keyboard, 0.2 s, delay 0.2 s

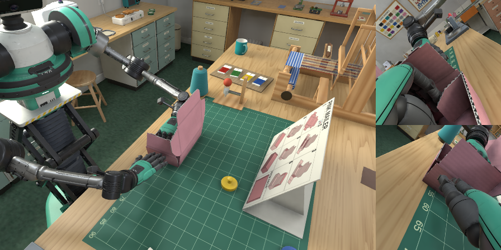R -137 721 553, 12 97 23, 42 -26 87, 29, tips 55 104 74, 27 143 97, 4 152 104, -18 145 98, -40 123 85. L -81 693 678, -19 89 -42, 36 46 81, 47, tips 16 15 122, 20 -45 121, 5 -50 122, -12 -50 118, -22 -49 106. Base. Camera 1615, 2 64 77, 100 -3 0

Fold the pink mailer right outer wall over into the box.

R> a3 f1 s6 z2 L> thumb 2 1 0 little 1 2 -1
